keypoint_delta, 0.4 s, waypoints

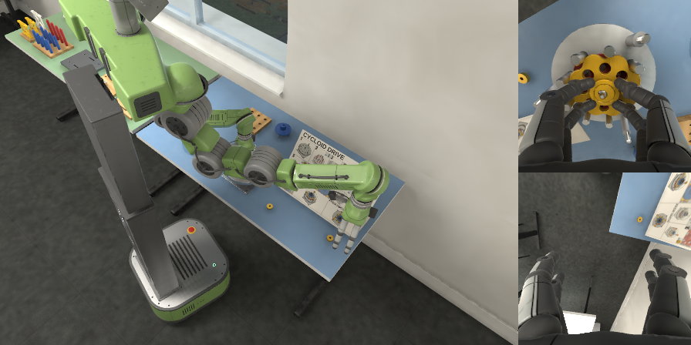R 315 1033 615, 0 100 0, 44 0 90, 126, tips 18 -74 147, 18 74 147, -18 74 147, -18 -74 147. L -15 1348 1154, 2 100 -2, -46 2 89, 26, tips 19 21 146, 18 -22 146, -18 -20 145, -18 20 145. Base. Camera 1462, 3 78 63, 100 -4 0

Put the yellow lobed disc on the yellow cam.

R500500500 L500500500497500503501499495t500502500i500499500m500498500r500501500
